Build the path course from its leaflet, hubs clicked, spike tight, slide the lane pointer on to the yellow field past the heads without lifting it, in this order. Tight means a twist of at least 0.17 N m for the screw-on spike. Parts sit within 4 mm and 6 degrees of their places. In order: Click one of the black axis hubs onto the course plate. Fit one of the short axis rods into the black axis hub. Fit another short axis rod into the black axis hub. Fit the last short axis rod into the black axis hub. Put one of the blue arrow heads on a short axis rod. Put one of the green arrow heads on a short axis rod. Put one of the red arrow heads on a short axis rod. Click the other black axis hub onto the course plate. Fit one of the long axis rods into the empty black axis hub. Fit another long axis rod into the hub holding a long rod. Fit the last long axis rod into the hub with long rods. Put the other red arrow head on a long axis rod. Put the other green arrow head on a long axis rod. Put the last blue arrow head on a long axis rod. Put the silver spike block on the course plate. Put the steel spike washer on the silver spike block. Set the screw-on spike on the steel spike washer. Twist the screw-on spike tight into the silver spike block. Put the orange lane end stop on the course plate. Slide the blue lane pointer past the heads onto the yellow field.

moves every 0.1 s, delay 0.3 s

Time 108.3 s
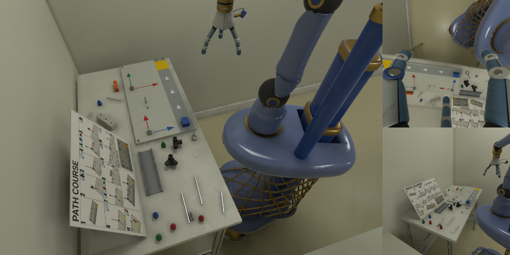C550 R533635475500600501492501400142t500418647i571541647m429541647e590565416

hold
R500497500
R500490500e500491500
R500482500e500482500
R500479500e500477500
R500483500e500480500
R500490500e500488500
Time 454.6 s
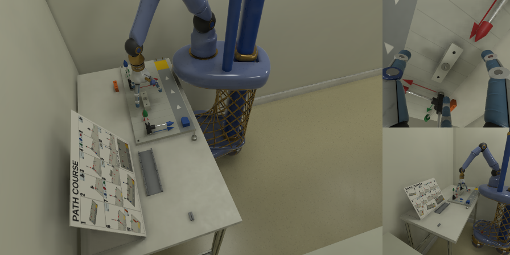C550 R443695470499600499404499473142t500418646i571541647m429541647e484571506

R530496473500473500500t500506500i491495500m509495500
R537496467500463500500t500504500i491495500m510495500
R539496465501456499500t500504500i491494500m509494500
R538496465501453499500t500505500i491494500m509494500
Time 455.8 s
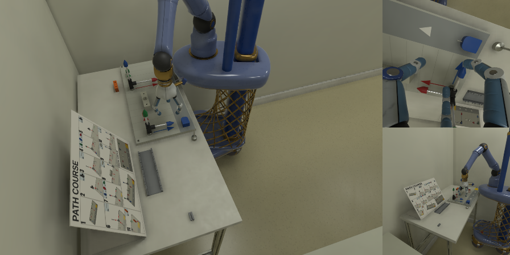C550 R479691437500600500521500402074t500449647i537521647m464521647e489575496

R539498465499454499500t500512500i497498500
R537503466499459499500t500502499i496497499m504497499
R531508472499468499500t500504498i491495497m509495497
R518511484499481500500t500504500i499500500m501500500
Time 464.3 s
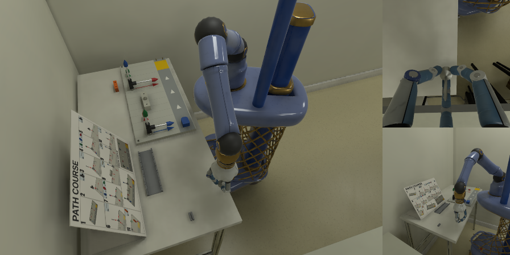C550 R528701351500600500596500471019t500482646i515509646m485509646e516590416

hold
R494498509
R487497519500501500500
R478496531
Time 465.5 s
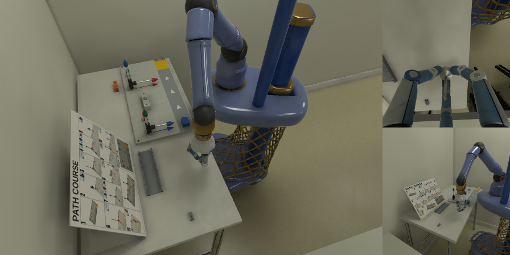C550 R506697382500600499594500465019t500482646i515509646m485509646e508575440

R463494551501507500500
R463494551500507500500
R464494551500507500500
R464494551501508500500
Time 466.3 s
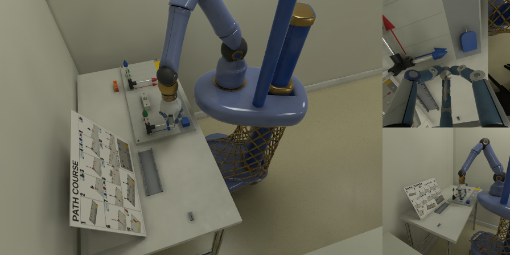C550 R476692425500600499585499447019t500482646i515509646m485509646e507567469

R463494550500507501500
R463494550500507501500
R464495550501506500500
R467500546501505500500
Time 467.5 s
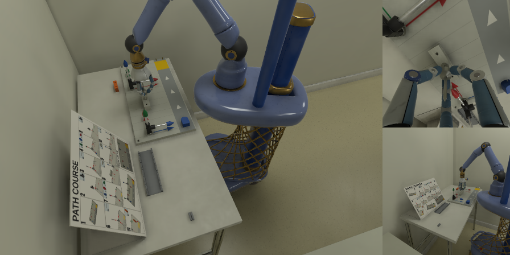C550 R444693471500600500572500431019t500482646i515508646m485508646e499573490

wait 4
R500501500500500501500
R499502498501500502500
R499503497
R499504497500500501500
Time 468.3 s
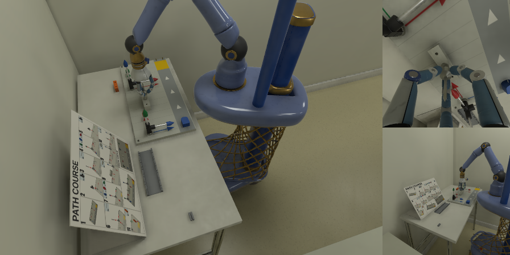C550 R444693471500600500572500431019t500482646i515508646m485508646e499573490

R499505499
R499505500
R500505500
R500505500
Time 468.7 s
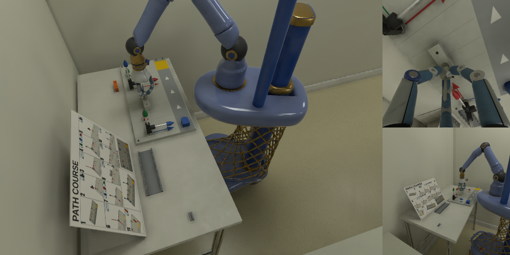C550 R444694470498600500572502430019t500482646i515508646m485508646e498573489

R500505500
R500505500
R500505500
R500505500
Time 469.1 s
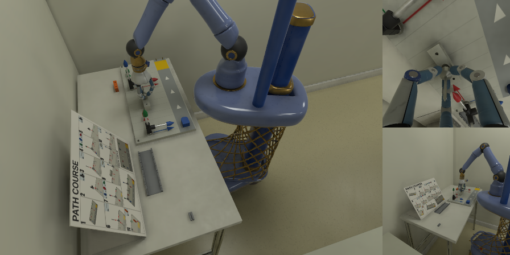C550 R444697470498600500572502430019t500482646i515508646m485508646e496574489

R500504500
R500499500
R500499500
hold
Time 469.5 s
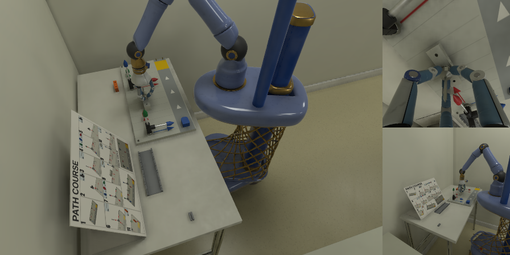C550 R444699470498600500572502430019t500482646i515508646m485508646e495575489

hold
Ri488493494
hold
R500500500500505500500
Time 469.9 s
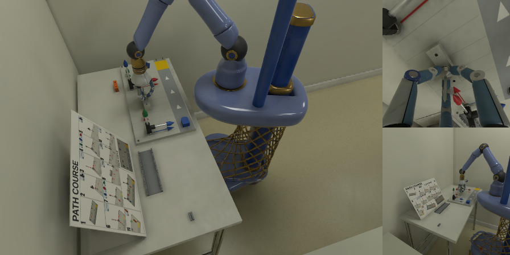C550 R444698470498600500572502430019t500482646i515508646m485508646e496575489

R500500500500525500500
R500500500500546501500
R500500500499556501500
R501500500499557500500
R500500500499557500500
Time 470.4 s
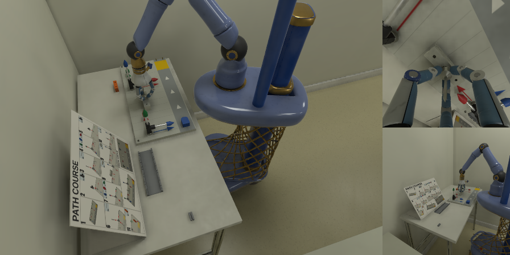C550 R443698470498600501544502410019t500482646i515508646m485509646e496574486

R500500500499557500500
R501500500499557501500
R501500500500557501500
R501500500500557500500
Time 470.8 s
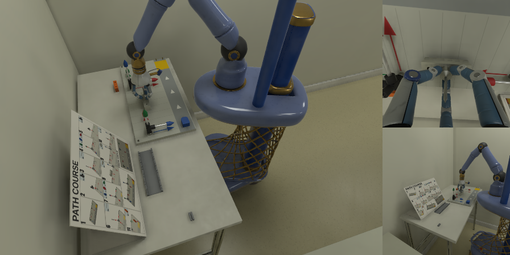C550 R443698470498600500464500407019t500482646i515508646m485509646e496573479

R500500500499557500500
R501500500499557500500
R501500500499557501500
R501500500499557501500
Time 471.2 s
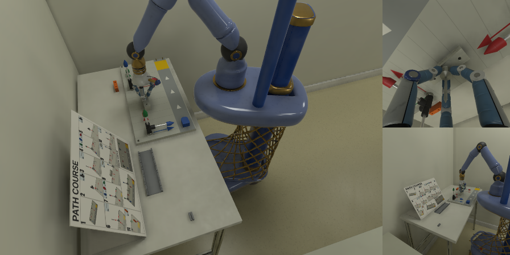C550 R443698470498600501407498464019t500482646i515508646m485509646e497573472

R501500500499557501500
R501500500499557500500
R501500500499557500500
R500500500499557500500
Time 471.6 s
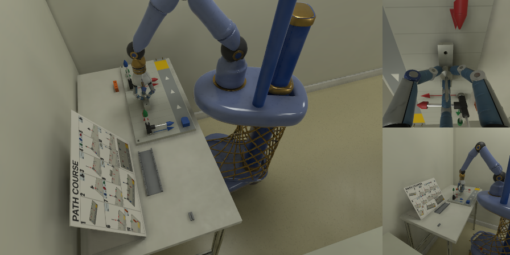C550 R443699470498600501411498545019t500483646i515509646m485509646e497573465

R500500500499557501500i487493493
R501500499500557501500e502506477
R501500499500557500500
R500500499499557500500
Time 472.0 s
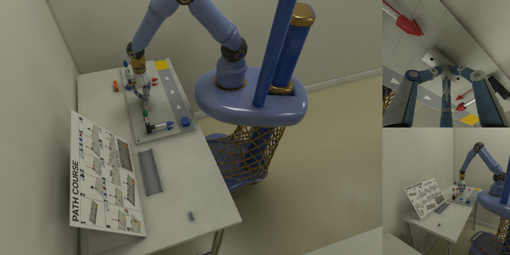C550 R443699470498600500473499596019t500483646i515509646m485509646e497575458

R500500500499557501500
R500500500499557501500
R500500499499557500500
R500500499499557500500
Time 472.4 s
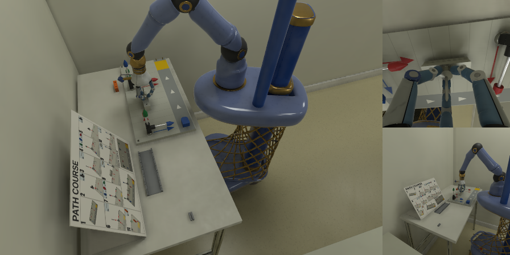C550 R444699470498600501553501585019t500483646i515509646m485509646e498578449

R500500499500557500500
R500500499499557501500
R500500500499551501500i486494493
R500500500500531500500
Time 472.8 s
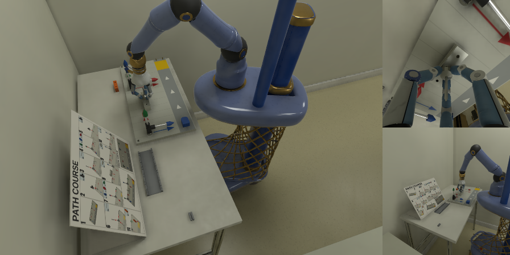C550 R444699470498600501598502518019t500483646i515509646m485509646e498581441

R500500499500511500500
R500499499500502500500
hold
hold
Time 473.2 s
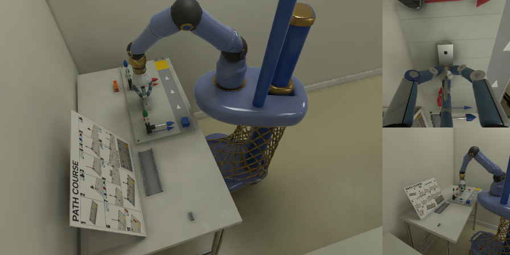C550 R444699470498600501595502470019t500483646i515509646m485509646e498584436

R500500500t500507497i490496496m508493496
Rt500502499i497499499m502498499
Rt500499500i501500500m499500500
Rt500499500i501501500m499501500
Rt500498500i501501500m498501500
Rt500498500i502501500
Rt500494500i505503500m495503500
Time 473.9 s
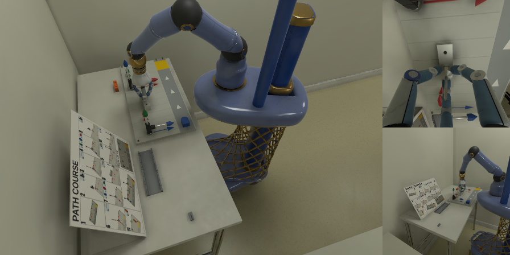C550 R444699470498600501595502470023t500480646i517510647m484510646e498584436

hold
Rm496502500
hold
R500500500500494500500m498500500
R500500500500474500500m499500500
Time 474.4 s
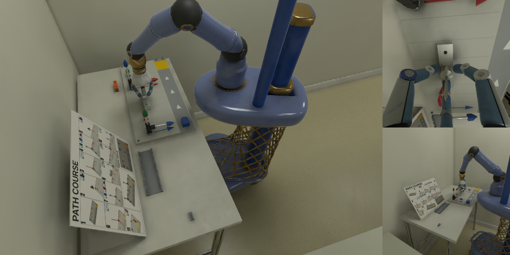C550 R444699470498600501595502470034t500475646i522512647m479513646e498584436

R500500500501453499500
R500500500501443499500e499491516
R500499500501441500500
R501499500501441500500
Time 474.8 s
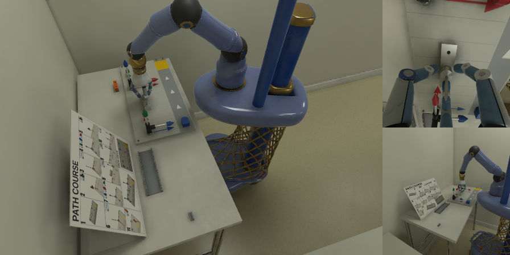C550 R444699470498600501600502505035t500474646i522513647m478513646e498582440

R501500501501441499500
R500500500501441499500
R499500500500442500500
R501499500500442500500
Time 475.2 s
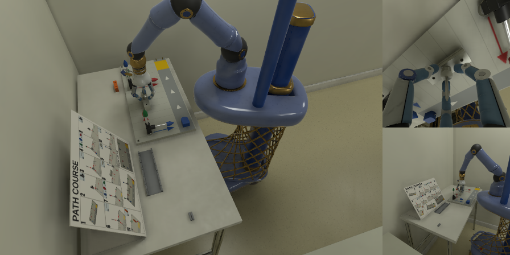C550 R444699470498600501561500579035t500474646i522513647m478513646e498578448

R500499501501441500500
R500500500501441499500
R500500500501441499500
R500500500501442499500
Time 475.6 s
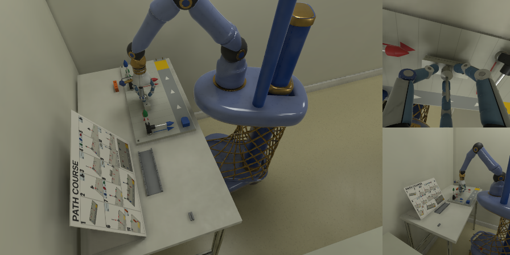C550 R444699470498600501481499598035t500474646i522513647m478513646e498575456

R501500500501442499500
R500500500500441499500
R500499501500441499500
R500499501501442500500
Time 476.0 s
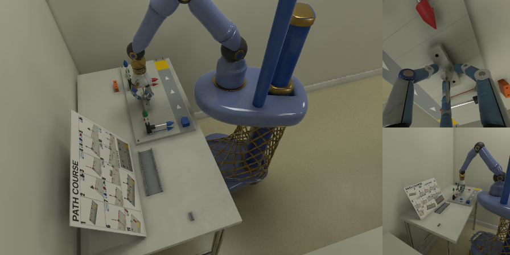C550 R444699470498600501413498550035t500474646i522513647m478513646e497574464

R500500500501442500500
R500500499501441499500
R500500500501441499500
R501500500501441499500
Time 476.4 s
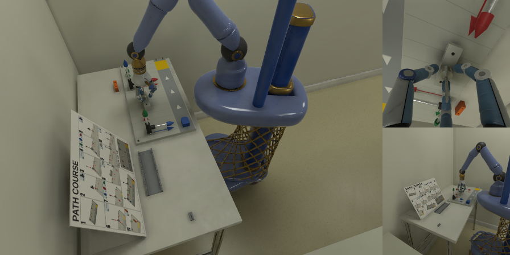C550 R444699470497600501405498467035t500474646i522513647m478513646e497573471

R501500500501442499500
R500500500501442499500
R500500500500441499500
R500500501500441499500e498502516
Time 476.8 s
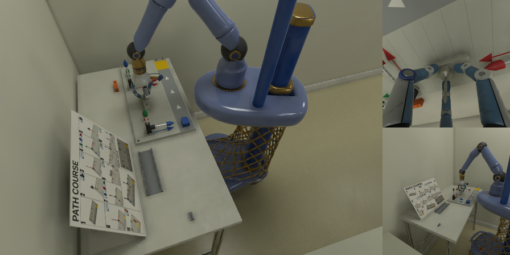C550 R444699470498600501463500407035t500474646i522513647m478513646e496573479

R500500501501441500500
R500500500501441500500
R500500500501442499500
R500500500501442499500
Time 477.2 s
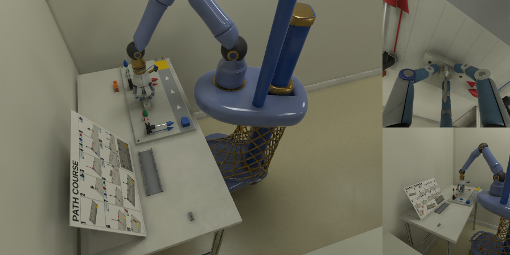C550 R444699470498600501546502411035t500474646i522513647m478513646e496574486

R500500500500441499500
R501500500500441499500
R500500500500447500500
R500500499500468500500
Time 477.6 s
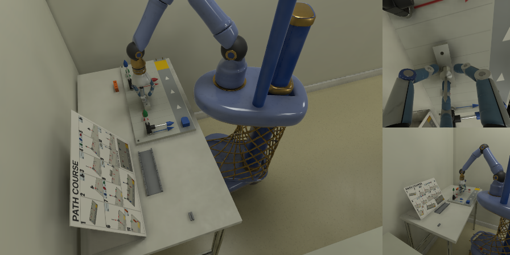C550 R444699470498600501597502476035t500474646i522513647m478513646e495577494

R500500500500488500500
hold
hold
Rt500503500i497498500m503498500
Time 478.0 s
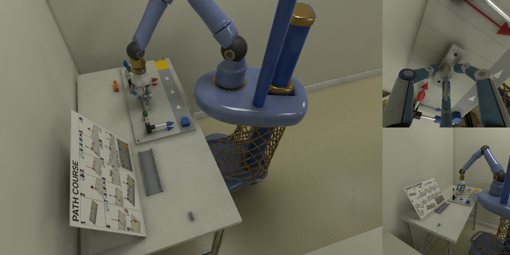C550 R444699470498600501596502527035t500474646i522513647m478513646e495579499

Rt500505500i495497500m504498500
Rm504498500
Rt500505500i495497500m504498500
Rt500505500i495497500m504498500
Rt500505500i495497500m504498500
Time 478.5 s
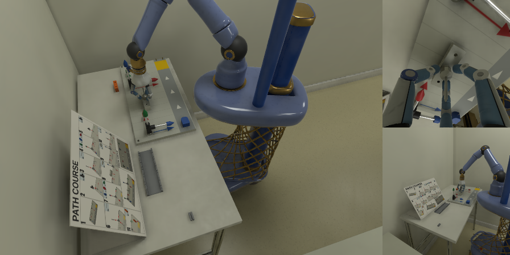C550 R444699470498600501596502526027t500479646i519511647m481511647e495579499

Rt500499500i499500499m504497500
Rt500502499i497498498m501499499
Rt500507497i492495496m506497497
Rt500511496i487492494m510495495
Rt500510496i488493494m509495495
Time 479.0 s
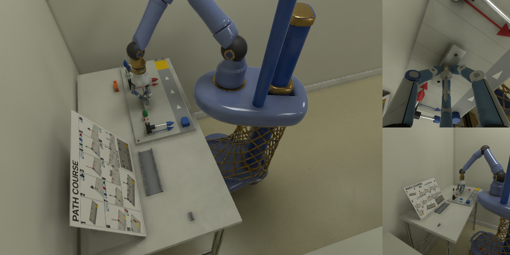C550 R444699470498600501596502526021t500481647i516509647m485509646e495579499

R500499500500505500500
R500499500500526500500
R501499500500547501500
R501499500499557501500
R500499500499559501500t500511495i487493493m510493494
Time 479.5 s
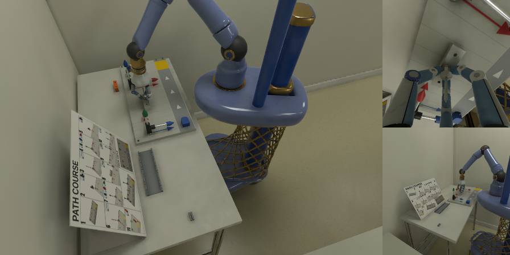C550 R444699470498600501599502512019t500482647i515509647m485509646e495578498

R500499500499559500500t500512495i486492493m512493494
R500499500499559500500t500512494i485491492m513492493
R500499500499559500500
R501499500500559500500
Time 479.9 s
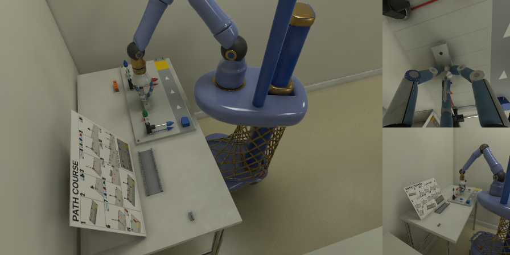C550 R443699470498600501575502434019t500482647i515508647m485509646e495575490

R501499500500559500500
R501499500499559501500
R501499500499559501500
R501499500499559500500
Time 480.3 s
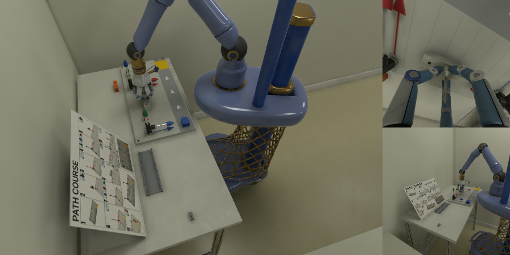C550 R443699470498600501499501400019t500482646i515508647m485509646e496574482

R500499500499559500500
R501499500500559500500
R501499500500558500500
R501499500499558501500e502500479
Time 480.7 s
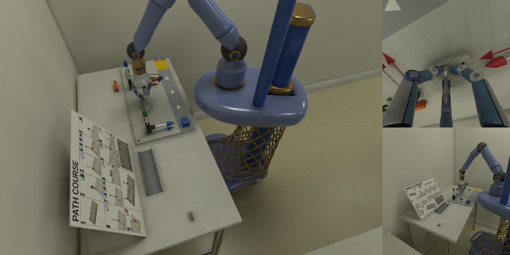C550 R443699470498600500423499436019t500482646i515509647m485509646e496573475

R501499500499559501500
R501499500499559501500
R500499500499559500500
R501499500499559500500
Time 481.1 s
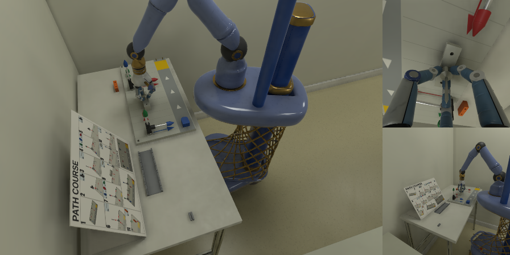C550 R443699470498600501401498515019t500483646i515509647m485509646e496573467

R501499499500558500500
R501499499500558501500
R500499500499559501500
R500499500499559501500
